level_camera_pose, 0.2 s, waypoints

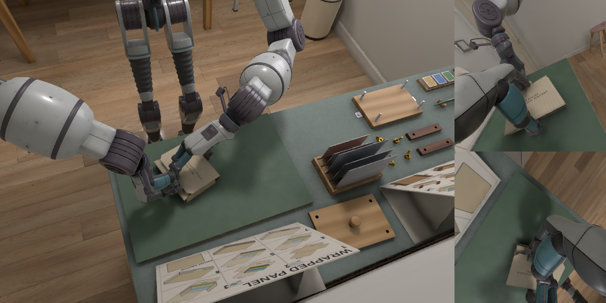R -73 882 387, 73 61 30, -56 79 -23, 0, tips 30 54 100, 26 60 154, 9 55 93. L -37 890 469, -23 96 -19, 74 29 61, 105, tips 21 5 153, 30 -121 155, 6 -121 154. Base. Camera 940, 7 86 50, 100 -8 0
R482720347573561530444579477000t500500500i500500500m500500500 L491722367477596481574529561105t500500500i500500500m500500500 B500500500

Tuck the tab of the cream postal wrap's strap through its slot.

R481722347573561531443579477000t500501500i497516503 L491723366480597483574526562108t500502500i500501500m500499501
